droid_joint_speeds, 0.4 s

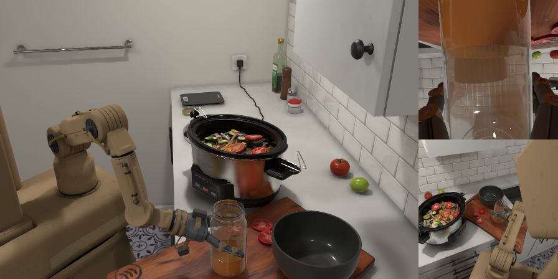R joints 95 57 105 -40 -67 -55, 179 -449 111, 66 -65 -37, 71 71 0, 104, tips 0 -59 122, 10 59 123, -10 59 123. Torso joints 556. Camera -425 -892 724, 69 58 -43, 64 -77 -3

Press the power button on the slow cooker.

[0.12, -0.12, 0.21, -0.05, -0.09, -0.03, 0.02, 0.000, 0.000, 0.000, 0.000, 0.000, 0.000, 0.000, 0.000, 0.000, 0.000]
